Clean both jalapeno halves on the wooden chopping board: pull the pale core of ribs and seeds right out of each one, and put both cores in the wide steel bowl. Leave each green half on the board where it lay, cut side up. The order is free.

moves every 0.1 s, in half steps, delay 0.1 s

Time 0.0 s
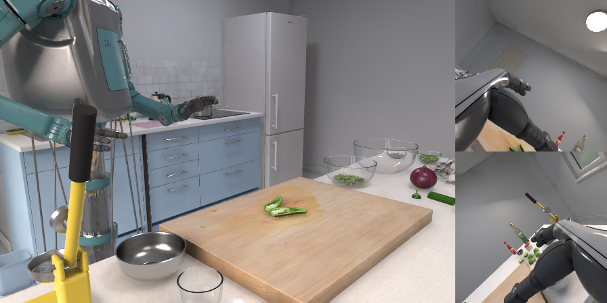C513 R428542471599512493493497400096t515488623i521606624m504606625e328501475 L472531564519497402407533481096t515512623i521394624m504394625e384521642

hold
Rm500498500
Ri498500500m500481499
Ri496500500m500456485
Ri495500500m501445462
Rm502459456
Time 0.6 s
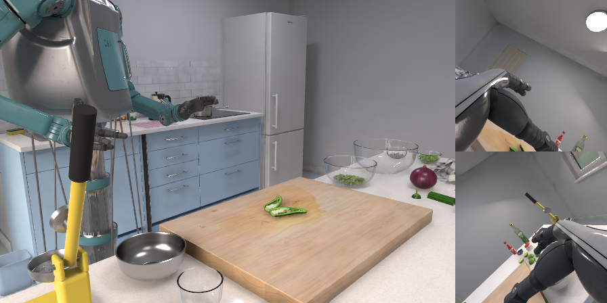C513 R428542471599512493493497400086t515488623i518605624m504572617e328501475 L472531564519497402407533481096t515512623i521394624m504394625e384521642

Ri498500500m502482469
Rm501496487
Rm500499494
Rm500500495
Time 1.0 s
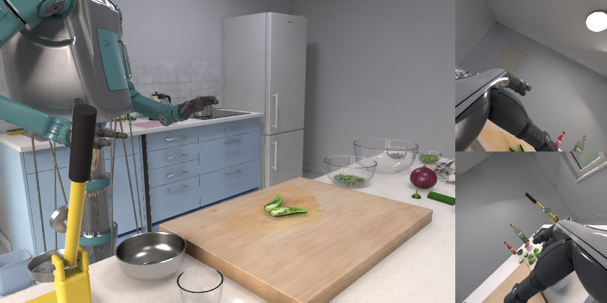C513 R428542471599512493493497400072t515488623i516605624m506544578e328501475 L472531564519497402407533481096t515512623i521394624m504394625e384521642

Lt507496501i500497499m500499500
Lt537474501i501491496m500491499
Lt558443487i503475486m500478495
Lt550418467i505470479m500461483
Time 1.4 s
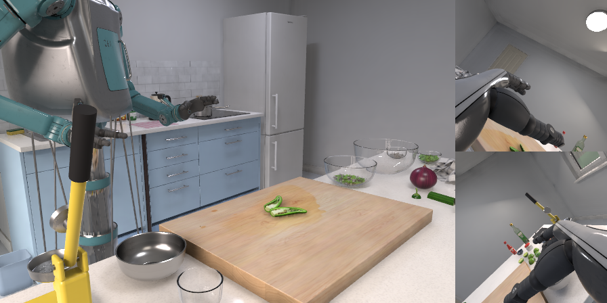C513 R428542471599512493493497400072t515488623i516605624m506544574e328501475 L472531564519497402407533481089t552489624i522385620m504383624e384521642

Lt510412453i504472478m500465479
Lt485438464
Li501495495m500491491
Lt490491495i499503503m500498499
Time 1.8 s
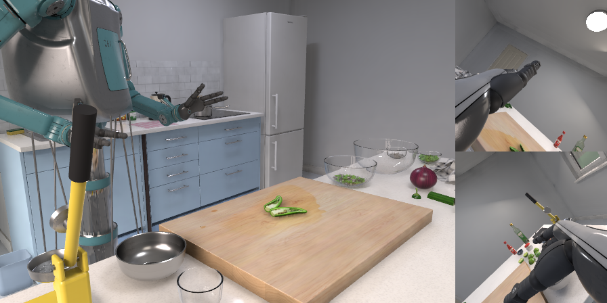C513 R428542471599512493493497400072t515488623i516605624m506544574e328501475 L472531564519497402407533481035t566404579i526359600m504349604e384521642

Lt495505505i493527520m500520515
Lt492521511i490559527m500575519
Lt482535511i493579519m501601485
Lt471543500i498562506m502580455
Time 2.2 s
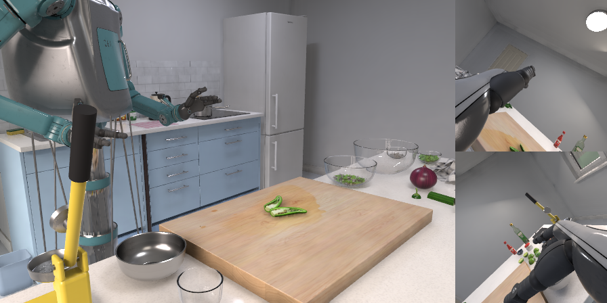C513 R428542471599512493493497400072t515488623i516605624m506544574e328501475 L472531564519497402407533481000t554412586i517400625m504399625e384521642

Lt471537494m501535454
Lt482523494i500510498
Lt491508496i500503499m501501493
Lt496502497i500503499
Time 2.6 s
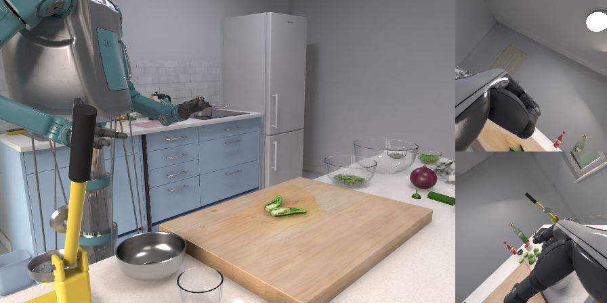C513 R428542471599512493493497400072t515488623i516605624m506544574e328501475 L472531564519497402407533481000t525453583i517446626m505456575e384521642

R507500500501494498500t500506501i499494501 L503498495504500498500t497502498i501505498
R519502500501486496500t500511501i499489501 L507496490509502494500
R532502499502478494500t500512501i500488501 L511492483514502493500i500504499
R543502500503472492500t500511499i500488495 L514492478518502490500i500503499
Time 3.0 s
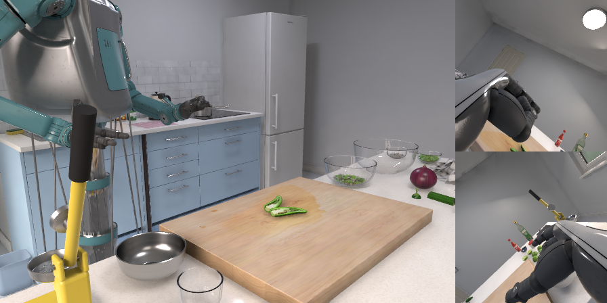C513 R430542471600510500500498400059t515496624i515596625m506544574e329501473 L473531563518501402408536483000t521455580i518452624m506456574e385521642

R549502498503466492500t500511493i500487487 L517490473522504488500
R553502499502464494500t500512486i501487483 L519488471525504488500i500499500
R555502500502462494500t500511484i501490488 L519488471526504486500
R557502501502462497500t500509488i501492494 L519490471526504486500
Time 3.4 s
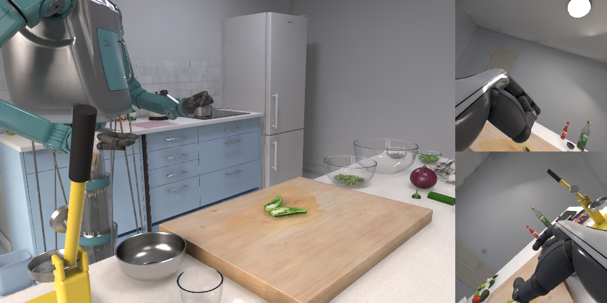C513 R441542472597504525525499403034t516512615i516578610m506544574e337502461 L477529557517515403412546492000t521455580i517453624m506456574e391521643

R558502499503462499500i500497499 L519488471526504486500
R559498500502462501500t500503498i500497500 L519488471526504486500
R561498502501462503500i500499500 L516490472526504486500
R564498501500462507500t501504500i501496499m500500499 L516490472526504486500
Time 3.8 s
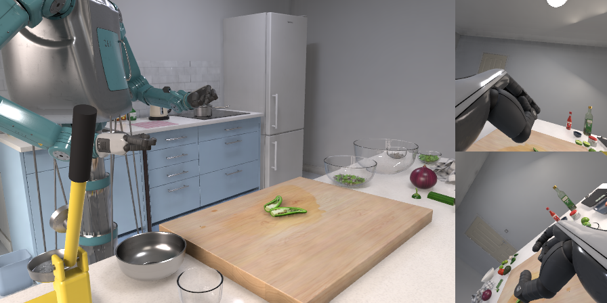C513 R455542473584502554554500416025t516519606i516573608m506544574e352500444 L481527550517534407418557506000t521455580i517452624m506456574e402518645

R565494502499464509500t501502500i500499500m500500501 L517488470526504486500
R565494502497464512500t500502499i500497499m500499500 L519488471526504486500
R567492503496466517500t501506499i501494498m500500497 L516490472526504486500
R570490503494468520500t501500500i500499500m500500499 L516490472526504486500
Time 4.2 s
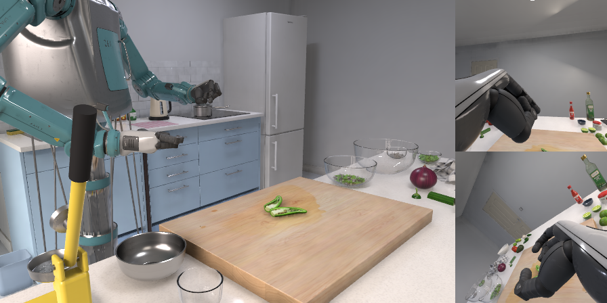C513 R467541474568508573573504431020t516521606i517570607m506543574e363496436 L484525545518547414424563518000t521455580i517452624m506456574e411515645

R571486501492470523500t500499501i499503501m500500501 L516488472526504486500
R571484501490474527500m500500502 L516488472526504486500
R574482500486480529500 L516490472526504486500
R574480500482486531500i500501500 L517490470526504486500
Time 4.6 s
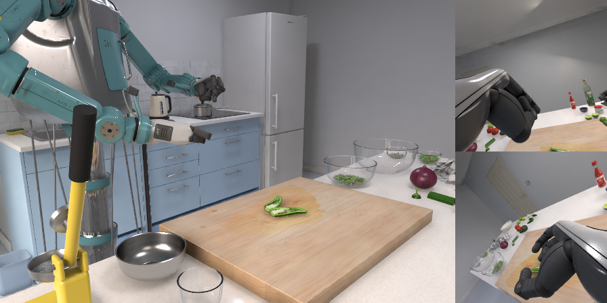C513 R484538475547526584584516448021t516522607i517572608m506543574e382487428 L488523538523562425433566534000t521455580i517452624m506456574e426506645

R573476502481492533500 L517490470526504486500
R570474503479500532500 L515490469526504486500
R565474502477506528500 L514490471526504486500
R562476500475514527500 L514490471526504486500
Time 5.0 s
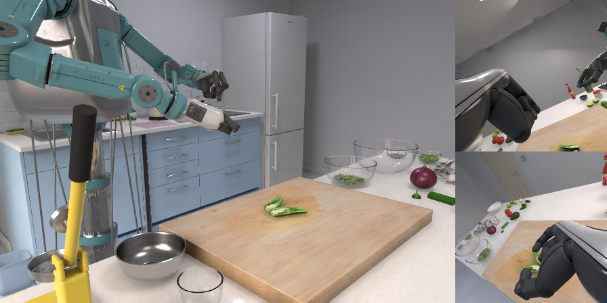C513 R497534476538545581581527448021t516521607i517572607m506543574e389489429 L491522532528571436441565547000t521455580i517452624m506456574e435500642

R560476503475520524500 L515490469526504486500e555444471
R556478505472522520500 L518490469526504486500
R551476507473524516500 L518490469526504486500
R543476507474526511500 L515490469526504486500
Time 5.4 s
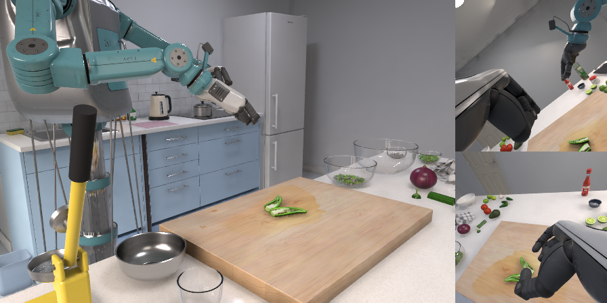C513 R509530476539565565568528432021t516521607i517572607m506543574e402497437 L495520526534579449449561561000t521455580i517452624m506456574e446489636

R537478505473524509500 L514490471524502489500
R532480506473522504500 L514492475521502490500
R524482506477518502500 L511494479515502491500
R518486505483514501500 L508494484512502493500
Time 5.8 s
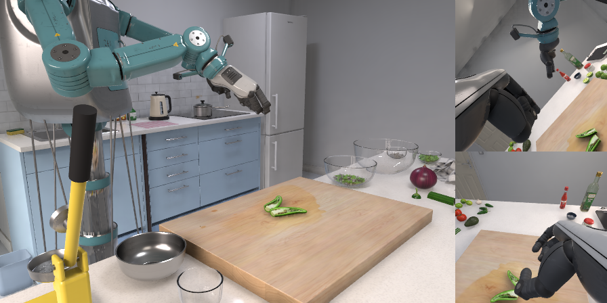C513 R517525476545577545553517417021t516521607i517572607m506543574e415499446 L499519521541583462456555571000t521455580i517452624m506456574e453479628

R511492502490508501500 L505496489508502495500
L501498496504500498500
L498500499
hold
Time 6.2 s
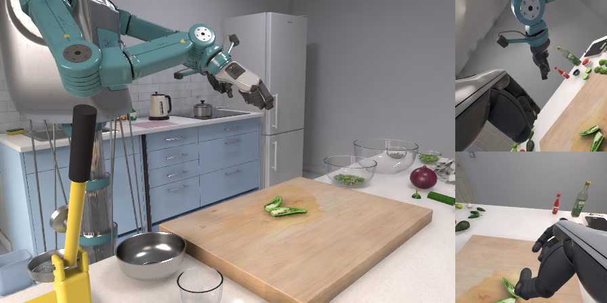C513 R519524476547580537549512414021t516521607i517572607m506543574e419499449 L499518519543583466458552574000t521455580i517452624m506456574e455476624

hold
R500498500
hold
Re504502493 Le504496501
Re504506493 L500498500e506498502
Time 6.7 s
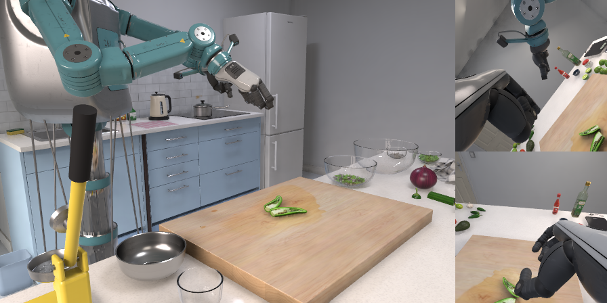C513 R519524476547580538549512414021t516521607i517572607m506543574e420499449 L499518519543583465458552574000t521455580i517452624m506456574e456476624

Re505512496 Le506502502
Re507514497 Le506504502
Re507518497 Le506506502
R500498500e509520497 Le508506503
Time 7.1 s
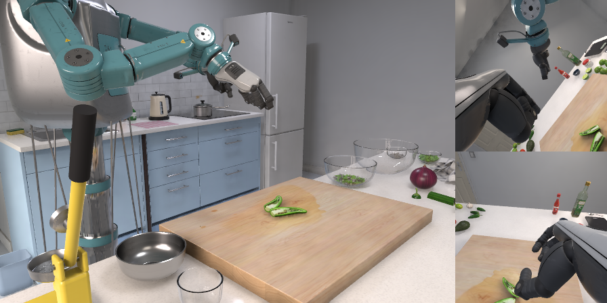C513 R519524476547580538549512414021t516521607i517572607m506543574e421501448 L499518519543583466458552574000t521455580i517452624m506456574e457476625

Re509522497 Le508506503
Re511524498 Le508508503
Re512524496 Le508508503
Re514526497 Le508508503
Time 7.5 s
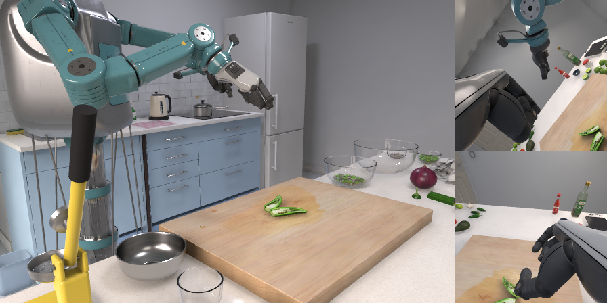C513 R519524476547580538549512414021t516521607i517572607m506543574e422506448 L499518519543583466458552574000t521455580i517452624m506456574e458478625

R500498500e514528497 Le508508503
Re516528498 Le506508502
Re516528498 Le506510502
Re517526499 Le506510502
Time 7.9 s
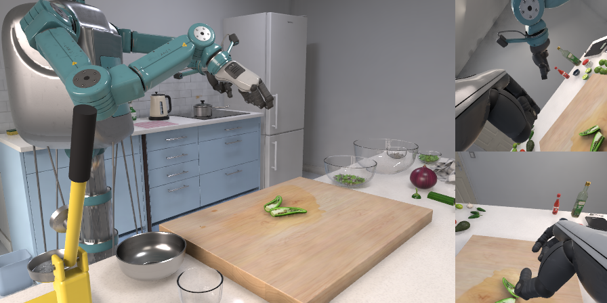C513 R519524476547580538549512414021t516521607i517572607m506543574e425512447 L499518519543583466458552574000t521455580i517452624m506456574e460480626

Re517526499 Le506508502
Re517526499 Le504508501
Re517526499 Le503510502
Re518526502 Le503510502
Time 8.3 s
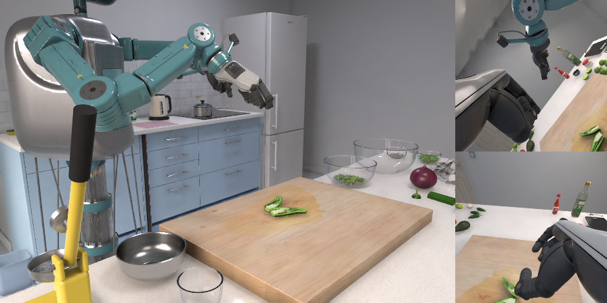C513 R519524476547580538549512414021t516521607i517572607m506543574e429518447 L499518519543583466458552574000t521455580i517452624m506456574e461482626

Re518524502 Le503510502
Re518522502 Le502508501
Re518522502 Le502508501
Re518522502 Le502510501
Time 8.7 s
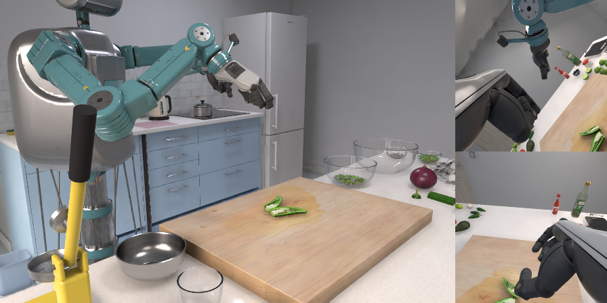C513 R519524476547580538549512414021t516521607i517572607m506543574e433523447 L499518519543583466458552574000t521455580i517452624m506456574e461484627

R500502500e518520502 Le502510501
Re516518501 Le500508500
Re512514500 L500502500e500506500
Re509510501 Le500506500
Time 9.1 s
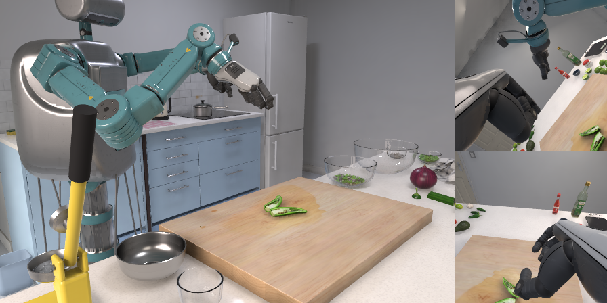C513 R519524476547580538549512414021t516521607i517572607m506543574e436528447 L499518519543583466458552574000t521455580i517452624m506456574e462486627

R502502501e506508502 Le500504500
Re506508502
hold
hold
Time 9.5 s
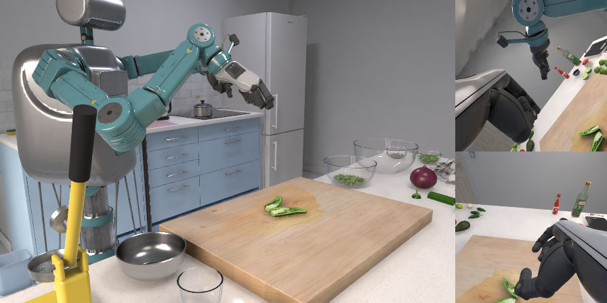C513 R519524476546580538549512414021t516521607i517572607m506543574e438529447 L499518519543583466458552574000t521455580i517452624m506456574e462487627

hold
hold
hold
R500500500e495482482
Re488458464
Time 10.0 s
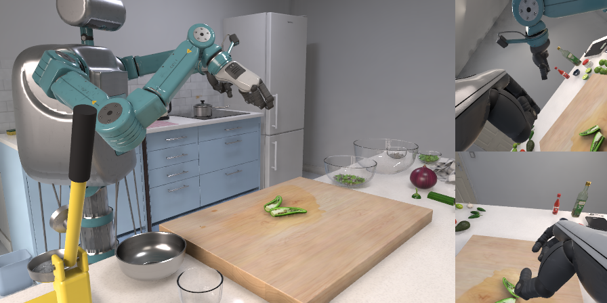C513 R519524476546580538549512414021t516521607i517572607m506543574e438530447 L499518519543583466458552574000t521455580i517452624m506456574e462487627

Re484448459
Re483448463
R500500500500500500500e485448469
Re486448474
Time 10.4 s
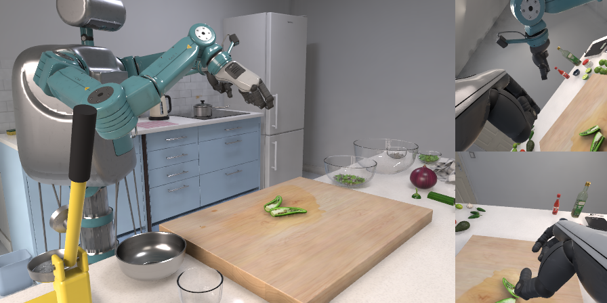C513 R519524476547580537549511414021t516521607i517572607m506543574e435520440 L499518519543583466458552574000t521455580i517452624m506456574e462487627

Re486450477
R499500497e485448479
Re488454485
Re487454487
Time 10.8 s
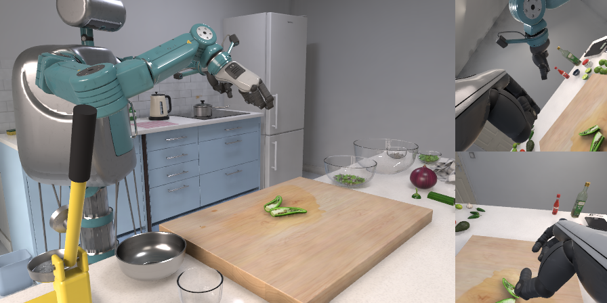C513 R519524476547580537549511414021t516521607i517572607m506543574e433508435 L499518519543583466458552574000t521455580i517452624m506456574e462487627

Re491454492
Re493462496
R500500500
hold
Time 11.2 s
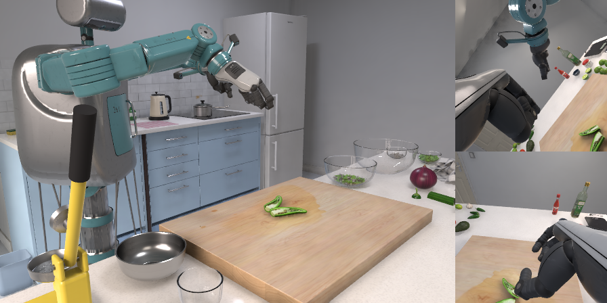C513 R519524476547580537549511414021t516521607i517572607m506543574e431499433 L499518519543583466458552574000t521455580i517452624m506456574e462487627

hold
R500500500
Re500500500 Le500502500
R500504500e502508501 L500504500e500512500
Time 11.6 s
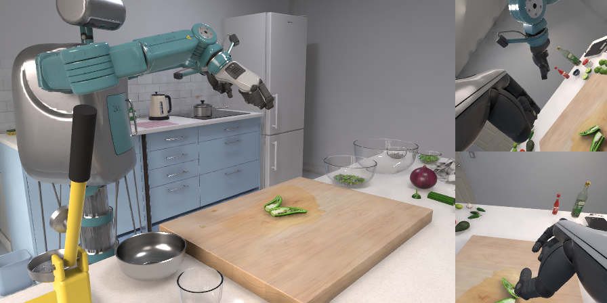C513 R519524476547580537549511414021t516521607i517572607m506543574e430499433 L499518519543583466458552574000t521455580i517452624m506456574e462487627

R500512500e504524501 L500512500e507532500
R502522501e506542502 L503520499e509552501
R502530501e508552503 L503530499e509564501
R500538500e506558502 L502538501e510570499
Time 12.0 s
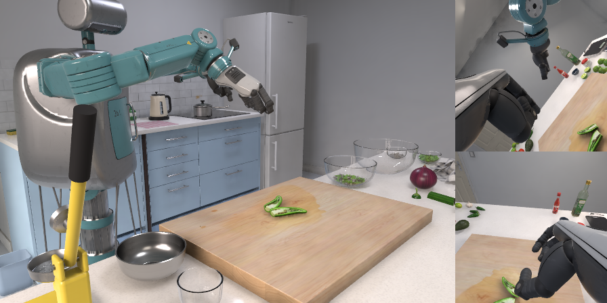C513 R520527476547580537549511414021t516521607i517572607m506543574e431504433 L500522519543583466458552574000t521455580i517452624m506456574e463493627

R500548500e506562502 L500548500e510578499
R503548499e506558502 L500548500e510572499
R503542499e507552500 L501542498e508562498
R500540500e507554500 L500542500e508562498
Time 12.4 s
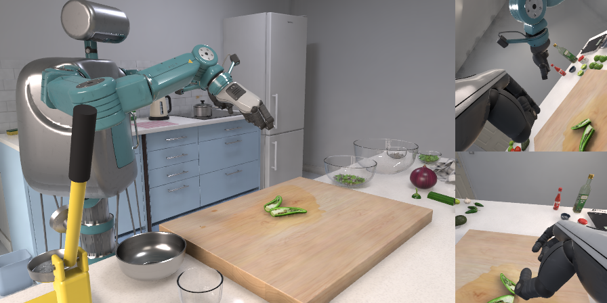C513 R520537476547580537549511414021t516521607i517572607m506543574e432516433 L500531519543583466458552574000t521455580i517452624m506456574e465509627

R500538500e507552500 L500540500502500501500e508558498
R502540501e509550501 L500540500e508558498
R500540500e507550500 L500538500e508556498
R500538500e507550500 L500538500e508554498
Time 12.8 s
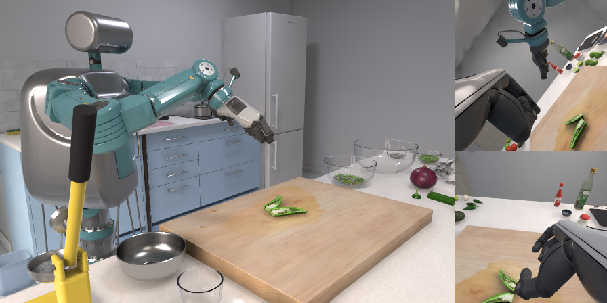C513 R520546476547580537549512414021t516521607i517572607m506543574e434528433 L500540519543584466457552574000t521455580i517452624m506456574e467522626

R500536500e507546500 L500536500e508552498
R500538500e507546500 L501538498e508554498
R500538500e507546500 L501538498e508554498
R500536500e509544501 L500534500e510550499
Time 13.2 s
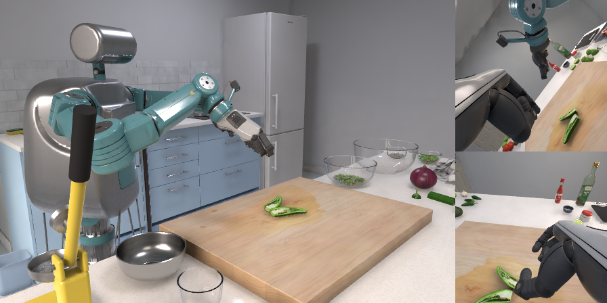C513 R520555476547580537549511414021t516521607i517572607m506543574e435541433 L500549519543584466457552574000t521455580i517452624m506456574e469536626

R500538500e510548499 L500538500e510554499
R500540500e510550499 L502540501e511556498
R500544500e510552499 L500542500499500502500e511560498
R502544501e512554500 L500542500e512562496
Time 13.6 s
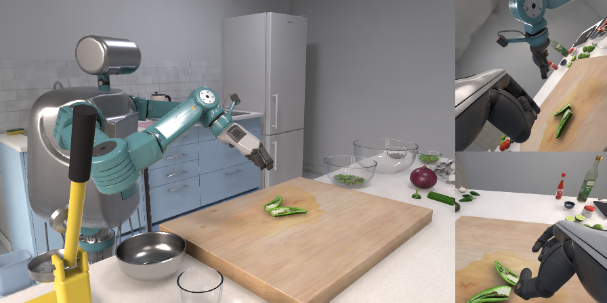C513 R520563476547580537549511414021t516521607i517572607m506543574e437549433 L500557519543584466457552574000t521455580i517452624m506456574e471545625

R502546501e512558500 L500546500e512566493
R500544500e512556500 L500546500e512564493
R500544500e512556500 L500544500e512562493
R500542500e512554500 L500542500e513562492
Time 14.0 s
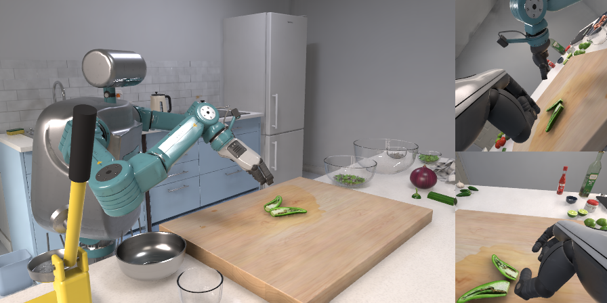C513 R520572476547580537549511414021t516521607i517572607m506543574e439561432 L500566519542584466457552574000t521455580i517452624m506456574e473559624

R500542500e512556500 L500542500e513564492
R500540500e513556502 L500540500e514562490
R498540499e515558503 L498540499e512564489
R497536501e515558503 L498536499501500498500e513564487
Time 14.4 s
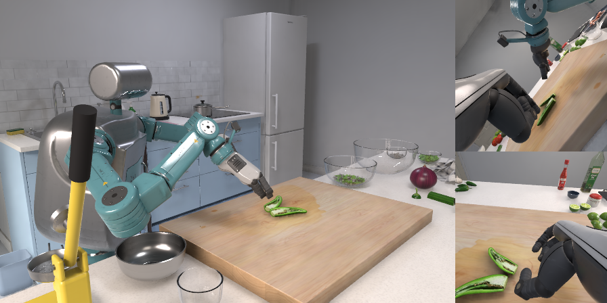C513 R520582476547580537549511414021t516521607i517572607m506543574e442576432 L500577519542584466457552574000t521455580i517452624m506456574e477576622

R497530501e518554505 L498528499e514558485
R500520500e517542506 L498520499e509546487
R500508500e512528508 L498510499e502530489
Re506514506 L497502501e498516496
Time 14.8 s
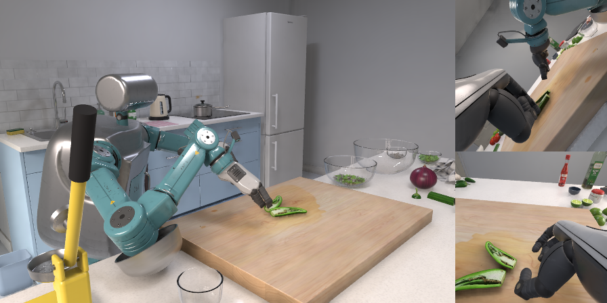C513 R520586476547580537549512414021t516521607i517572607m506543574e444584433 L500581519543584466457552574000t521455580i517452624m506456574e479584619

hold
L503502499500500500500
hold
L500502500
